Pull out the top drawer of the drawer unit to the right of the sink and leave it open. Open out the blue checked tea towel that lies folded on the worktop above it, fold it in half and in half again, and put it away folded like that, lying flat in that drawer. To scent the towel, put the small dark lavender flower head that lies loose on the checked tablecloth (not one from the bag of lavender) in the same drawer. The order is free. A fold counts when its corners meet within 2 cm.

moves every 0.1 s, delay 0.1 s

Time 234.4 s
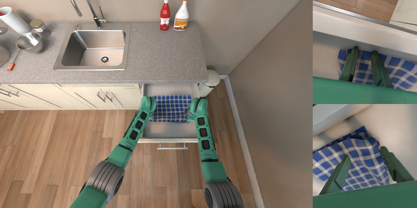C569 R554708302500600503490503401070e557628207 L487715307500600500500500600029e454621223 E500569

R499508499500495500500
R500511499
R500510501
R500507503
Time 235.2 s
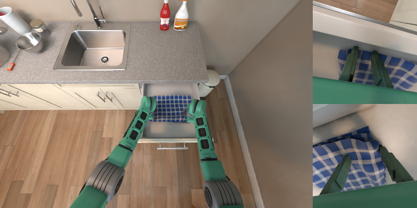C569 R554713303500600503497503400070e557628209 L487715307500600500500500600029e454622223 E500569

hold
hold
R500502499499500500505
R500502500499500500510
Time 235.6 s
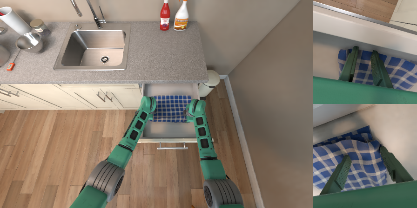C569 R554713303500600503497503400069e557628210 L487715307500600500500500600029e454622223 E500569

R500501501499500500500
R500501501499500500515
R500500502
R500501501
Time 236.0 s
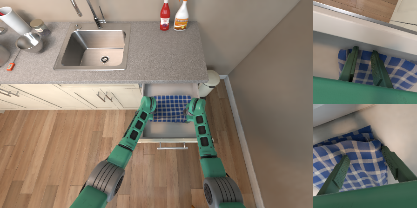C569 R554712305499600502497501400084e557628212 L487715307500600500500500600029e454622223 E500569

R500502500
hold
hold
hold
R501497499500500500490
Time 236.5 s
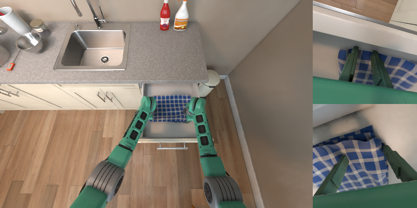C569 R554712305499600501497501400084e557627212 L487715307500600500500500600029e454622223 E500569

R501493498500500500490
R501489498500500500490
R502488499
R505490501
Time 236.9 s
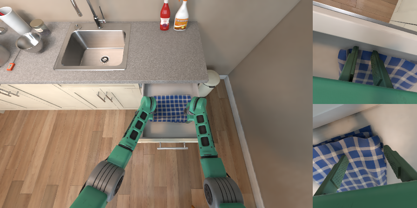C569 R554709304499600501497501400080e557627211 L487715307500600500500500600029e454621223 E500569

R509494503500499500460
R511497504500499500460
R512499505500499500460
R512501505500499499460
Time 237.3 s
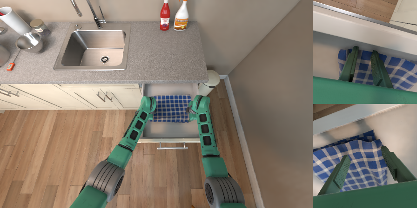C569 R558707306499600501498501400072e558627212 L487715307500600500500500600029e454622223 E500569

R513501505500499499460
R513501505500499500466
R512501505501499500500
R511503505501499500500
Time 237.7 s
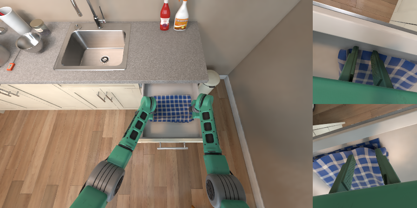C569 R564707308500600502499502400038e559626214 L487715307500600500500500600029e454622223 E500569

R509505503500499500500
R505506502
R501507501
R499509499
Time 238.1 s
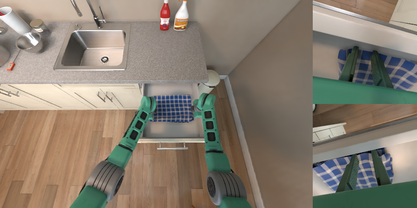C569 R566710309500600502500502400030e560626216 L486715307500600500500500600029e454622223 E500569

R500509499
R500508501
R499508501
R496506500
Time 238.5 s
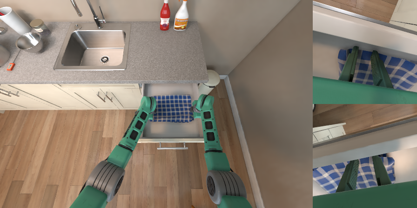C569 R566713310500600502500502400030e560626217 L487715307500600500500500600029e454622223 E500569

R495504499
R496503499
R497504500
hold
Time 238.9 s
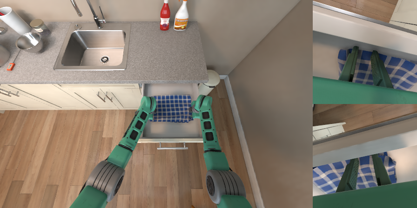C569 R564714309500600502500502400030e559626217 L487715307500600500500500600029e454622223 E500569

hold
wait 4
R498503498 L497502499
R496503498 L495502499
R494502499 L494502499
